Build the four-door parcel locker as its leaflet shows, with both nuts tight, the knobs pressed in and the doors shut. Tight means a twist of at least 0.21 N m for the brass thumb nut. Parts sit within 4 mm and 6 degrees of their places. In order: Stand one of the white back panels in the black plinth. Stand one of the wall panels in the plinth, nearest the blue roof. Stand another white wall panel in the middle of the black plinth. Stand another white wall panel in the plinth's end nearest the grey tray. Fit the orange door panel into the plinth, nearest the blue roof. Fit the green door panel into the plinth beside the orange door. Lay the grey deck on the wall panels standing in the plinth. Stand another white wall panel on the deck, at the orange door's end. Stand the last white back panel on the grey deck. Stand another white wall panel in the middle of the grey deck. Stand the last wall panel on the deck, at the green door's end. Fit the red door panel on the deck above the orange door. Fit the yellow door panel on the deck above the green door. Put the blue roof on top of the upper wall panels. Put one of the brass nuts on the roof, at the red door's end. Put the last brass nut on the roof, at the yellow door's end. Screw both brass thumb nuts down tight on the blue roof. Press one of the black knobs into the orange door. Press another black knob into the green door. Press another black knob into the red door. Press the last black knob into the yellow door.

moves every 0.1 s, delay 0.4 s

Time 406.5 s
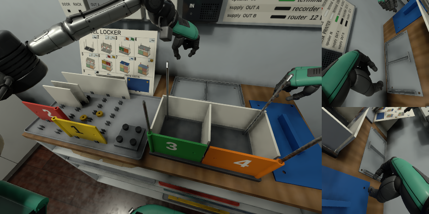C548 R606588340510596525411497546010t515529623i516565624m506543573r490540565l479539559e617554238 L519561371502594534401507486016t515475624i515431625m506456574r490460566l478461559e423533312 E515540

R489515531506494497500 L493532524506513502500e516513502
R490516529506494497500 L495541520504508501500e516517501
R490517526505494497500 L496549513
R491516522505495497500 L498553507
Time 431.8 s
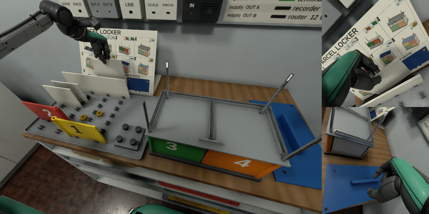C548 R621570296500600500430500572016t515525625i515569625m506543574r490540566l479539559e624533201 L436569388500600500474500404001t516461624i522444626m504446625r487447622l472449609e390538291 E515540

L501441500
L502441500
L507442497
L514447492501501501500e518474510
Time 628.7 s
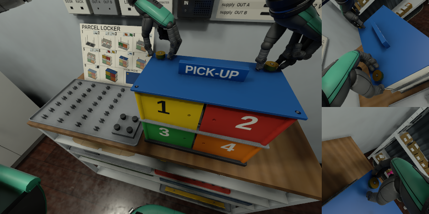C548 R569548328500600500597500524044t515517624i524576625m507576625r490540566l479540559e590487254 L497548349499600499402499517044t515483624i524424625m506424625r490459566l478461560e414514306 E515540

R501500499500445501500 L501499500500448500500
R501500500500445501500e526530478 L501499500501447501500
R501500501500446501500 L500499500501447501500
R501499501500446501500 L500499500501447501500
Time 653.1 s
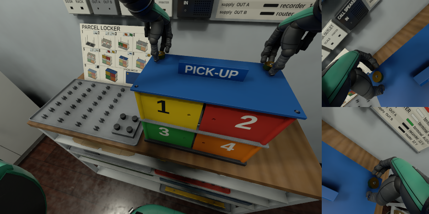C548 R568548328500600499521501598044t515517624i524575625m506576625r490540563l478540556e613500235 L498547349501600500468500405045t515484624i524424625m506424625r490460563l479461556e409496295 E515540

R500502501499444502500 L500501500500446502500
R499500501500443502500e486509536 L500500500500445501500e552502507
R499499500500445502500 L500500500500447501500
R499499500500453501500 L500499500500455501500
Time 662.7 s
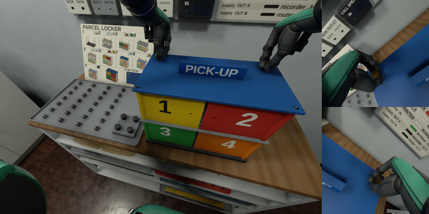C548 R567548329499600500531500595011t515540624i525550625m507582626r490540566l478539559e613501237 L498549348500600500458500409013t524463623i524437624m505432624r491460559l479460553e408500295 E515540

R513500496498557498500t507531484i497493496m499481495r500500497e466498532 L499498502499553500500
R511499494498549498500r500500497l501501497e473502526 L499497502499553499500t494487494r500498499
R511499495499538498500i499498499e479500517 L499498501499552500500t494489495i499511496m500515494
R511498495499523499500t508527486r500500497l500500498e487498507 L500498500499544500500i499513496m500515494
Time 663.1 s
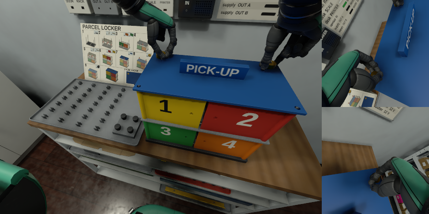C548 R566548329498600501588501547007t512540624i522543622m506582625r490540565l478539559e599492250 L498549348499600500408500461001t526453619i523440623m505433624r490459557l478459551e405509297 E515540

Ri500499501m501496500r500500497l500500498 L500498500499534500500t493490495
R508500499500503500500i501502502l500500498 L500499501499520500500t494489494i498515495m499513495
Rt508517492r499501498l500501498 Li498516494
Rt509518491i501503501m500495498r499501498 Lt496488494
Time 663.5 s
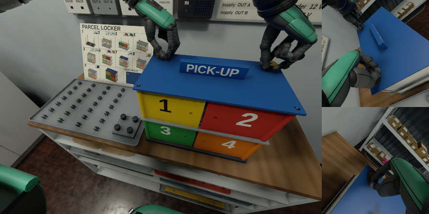C549 R567548329500600500598500483000t510546621i520537619m505566621r491540561l479540555e587492261 L498549348500600501406500534000t526444616i523439624m506437624r490457556l478458551e415514306 E515540

R500500501500500500500i501502501l500501499 L500500501500500500500
R501501501r500501499l500501499 Li498517494m500510495
Lm500510495
Rr500502499l500501499 Lt497488493i498518494
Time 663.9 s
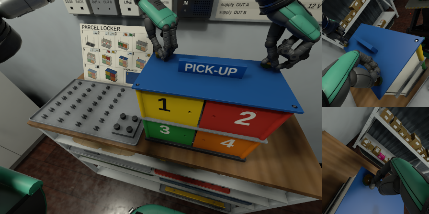C548 R568547328500600501597501474000t510555618i519534618m506565622r490540558l479540553e585491262 L498548349501600501422501562000t523444617i523438625m506443623r490457556l478458551e423516310 E515540

Lm500509495
Lm500510495
Lt497487493i498519493
hold
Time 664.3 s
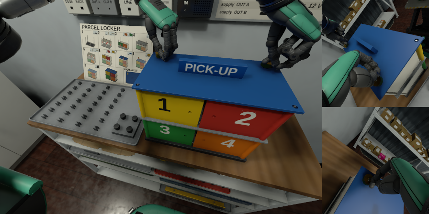C548 R567547328499600501597501475000t511557618i520536618m506566622r490542557l478541551e585490262 L498548348502600501422501563000t523444617i523438625m506444623r490457556l478458551e422516310 E515540

Lt497487492
Lt497487492
R502502503t507510494i501503502m500496499r500500501l500499501 L497500503499499501500t496492495i497516494m499507497r500500501l500500501
R504503504498500499500t505489503i504519506m500502501r500500503l500500503 L496500505498499502500t494512503i499503498m500495500r500503503l500500503
R504504504498493499500t504472506i505534508m500508503r500498507l501498507 L496500506498492502500t493533507i500490500m500484502r500504506l501502506
R504504503499482499500t503467506i505537508m500510503r500498508l501498507 L496500506498481502500i501486500m500482502r500501505l501502506
R503504502499468500500t503467506i506541509 L496500505499467501500t492542508m499485502r500500504l501502505
R502506502499455500500t505478503i503536507r500499503l500499503e527499475 L495500507500455501500t489550507r500500502e462493482
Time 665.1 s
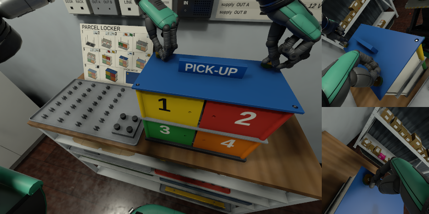C548 R567547328499600501597501475000t511557618i520536618m506566622r490543556l478542551e585490262 L498548349502600501422501563000t522444618i524438626m507444623r490457556l478458551e423516310 E515540

R502507504499448499500i502538505e534502469 L495502508500448501500t487553504r500500502e462489477
R502508505499445500500i502539503e537509467 L500502505499447500500t491528499r500500502l500500501e469487477
R503509505499445500500i503537502e539517467 L504501503500447499500t500496500r500500502e476485478
R504510502498444500500i503530501e538524468 L504501502500447500500t503484502r500500502e485482481
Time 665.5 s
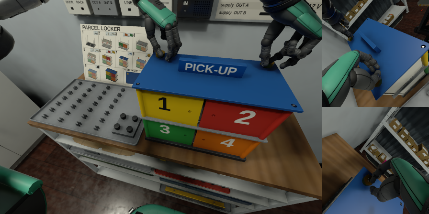C548 R568546329500600501600500498021t513527624i522552619m506575625r490541564l479540558e589490259 L498548349499600499410500543011t523452618i524425626m507426625r490459562l479461558e418516309 E515540

R503506502499444501500i502503501e535528469 L503500501500447500500t503484501e495477485
R500500500500445501500i500484502e530529472 L500499499500446500500
R499499498500445501500i499480502 L499499497500446500500
R500498499500445501500i499487501 L500499499501446500500t501499500
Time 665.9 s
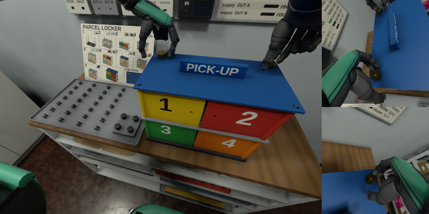C548 R568547329501600500575500566048t515518624i523586624m506576625r490540566l478539560e603492246 L497548350499600499404499473060t512499623i524423626m506423625r490460565l479461559e406510300 E515540

R501499500500444501500i500494500e512523495 L501500501501446501500e535469502
R501500501501444501500m500497500 L501500501500446501500
R501500500501445501500i500499500m500497499 L500500501500446501500e549474505
R501500500500445501500 L499500500500446501500
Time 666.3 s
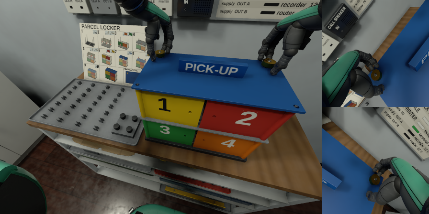C548 R568548329501600499508501600047t515518624i524582625m506578626r490540566l478539560e615503235 L497548349500600498447499415045t514483624i524424626m506423625r490460566l479461560e406500295 E515540

R499500501500445501500 L499500500500446502500e554486506
R499500501499445501500m500501500 L500500500500446502500
R499500500499451501500m500501501e479504538 L501500500500446502500e551500507
R499500500499460501500 L500500500500447501500
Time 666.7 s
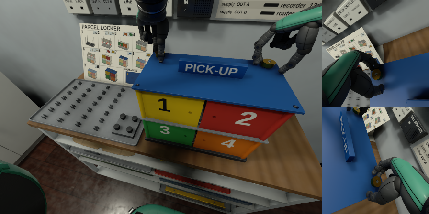C548 R568548329501600499436501577043t515518624i524577625m506576626r490540566l478539560e617512236 L497548350501600499519499402044t515483624i524424626m506423625r490460566l479461560e421490296 E515540

R499500500500474501500 L500499499500452501500
L500499499500461501500e530510506
L501500499500476501500
L501500498500489500500
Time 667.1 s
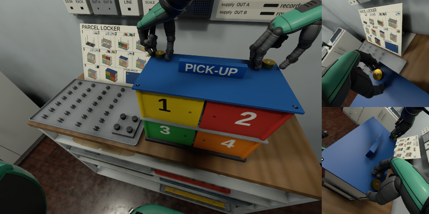C548 R568548329500600500401501513043t515518624i524576626m506576625r490540566l478539560e612515250 L497548350500600500580500440044t515483624i524424626m506423625r490460566l479461560e441487299 E515540

hold
hold
Ri500499500m500499500 Li500502500m500501500
R500499499t500505500i500494500m500494500 Lt500495500i500506500m500505500
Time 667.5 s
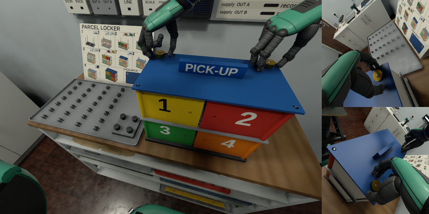C548 R568548329499600500400499490043t515518624i524576626m506577626r490540566l478539560e608516256 L497548350500600500600500491044t515483624i524424626m506423625r490460566l479461560e453490301 E515540

R500499498500500499500 L499499499
R500499498i500494500m500494500 Li500506500m500505500
Rt500504500i500494500m500494500 Lt500496500i500507500m500505500
Rt500504500i500494500m500494500 L500500499t500496500i500506500m500505500
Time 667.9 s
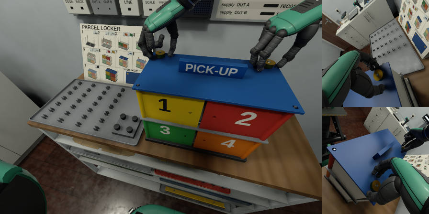C548 R568548329500600500400500491043t515518624i524576626m506576626r490540566l478539560e608516256 L497548350500600500600500494044t515483624i524424626m506423625r490460566l479461560e454491301 E515540

R500499500500502500500t500504500i500494500m500494500 L500500499500502500500t500496500i500507500m500505500
R500499500500511500500t500504500i500494500m500494500 L500500499500512500500t500496500i499502499m500505500
R500499499500524500500t500505500i500494500m500494500e513496479 L500500499500524500500t500495500i499501499m500505500
R501500498500538500500t499500500i500494500m500499499 L500500499500537500500t500501500m500505500
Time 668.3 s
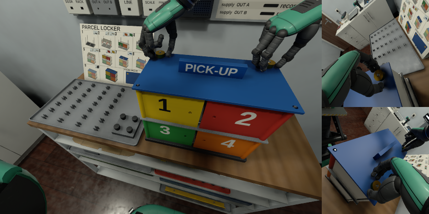C548 R568548329501600500400501491031t515523624i524569626m506569626r490540566l478539560e608516256 L497548349500600500600500493032t515478624i524432626m506430625r490460566l479461560e453490301 E515540

R501500499501549500500i500494500 L500499499500546500500m500505500e466489491
R502500500501554500500t500498500i500494500 L501499500500551499500i500501500m500505500
R502500500501553500500i500493500e512491465 L501499500500550499500t500501500m500505500
R502500501501541500500t501508498i499496498m499492497l501500499 L502499500500539500500t500492499i500505499m500503499
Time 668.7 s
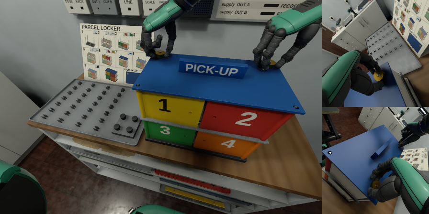C548 R568548328501600499400501506021t515527625i524561626m506564627r490540566l478539560e611515252 L497548349500600500597500477024t515474625i524434626m506436625r490460566l479461560e450489300 E515540

R503500502501528500500t502521494i498492495m499485494r500501498l501500498 L503500500500526500500t502479494i499513496m500507495r500500498l500500498
R506501502501521500500t503531488i497489493m498479491r500500497l501500497 L505500500500519500500t503469488i498519494m499511492r500500497l501500497e483502497
R508500501501519500500t503527488i497490495m498479491r500500497 L505499500500517499500t503472488i497520493m499512493e484502496
R508500500501519499500m497479491r500500497l501500497 L505499499500517499500t503472488i497521493m500510495r500500497l501499497
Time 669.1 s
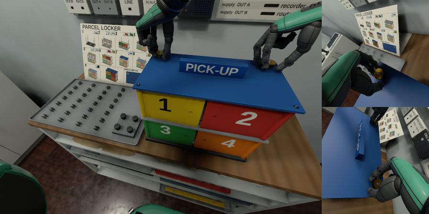C548 R568547328501600499427501569020t515526625i524554626m507570627r490540566l478539560e618513238 L497548349500600499562500422024t515476625i524431626m506442626r490460566l479461560e435486298 E515540

R509500501500521499500t503518491i497489495m497479491r500500497e498490495 L505499500500519500500i497523492m501504499r500500497
R510500501500533499500i498487494r500500497l500500498 L505499500500530500500t501473488i497525492m500500501l500500498
R511501500500546499500r500500497l500500498 L505499499500543500500i497527491m500498502r500500497l500500498
R511500498500555499500t504517492i499485494m497480491l500500498e484474510 L505500496499551500500t503484493m499504498l500500498e459527496
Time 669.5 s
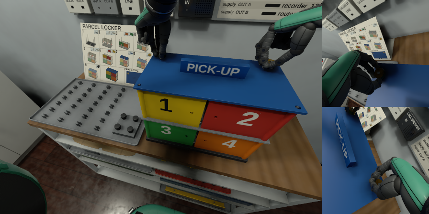C549 R567547328500600500454500589001t515543620i523549623m508567626r490540563l479539557e619510233 L497548349500600499534500406011t516467623i524431626m505450621r490460563l479461557e427488296 E515540

R511500496500557499500r500501498l500501498e477470518 L504500494499553500500e465528497
R512499495500558498500t506517492i501484493m498484493r500501498l500501498e471470525 L505501492499553500500t503485493i498526492m500508496r500499498l500499498e472529499
R504499496501500500500t507519491i502484493m499487494 L504497496501500500500
Rt506520491i500484493r499501499l500501499 L502498497500479500500t501491496i498519494m500506498
